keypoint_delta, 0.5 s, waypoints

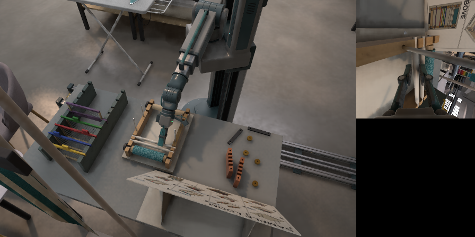R -86 1037 620, -22 71 -67, -22 -71 -67, 19. Base. Camera 1109, -1 81 59, 100 1 0

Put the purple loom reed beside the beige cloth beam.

R503491505500503503498497497 B500500500
